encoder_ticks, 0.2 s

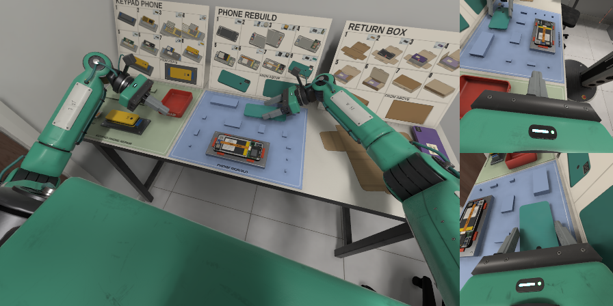R joints 67 9 -69 50 -64 68 -71, 710 89 21, -18 81 -55, 98 15 -10, 76. L joints 12 53 7 100 -71 97 -66, 502 394 98, 6 -82 -57, -100 -8 0, 0. Torso joints 555. Base. Camera 123 27 534, 54 20 -81, 34 -94 0
2808,2145,1266,2612,1321,2822,1243,76,2188,2650,2124,3183,1245,3146,1292,0,555,0,0,2048

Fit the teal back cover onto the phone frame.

2809,2147,1266,2615,1321,2822,1246,74,2188,2650,2124,3183,1244,3146,1292,0,555,0,0,2048
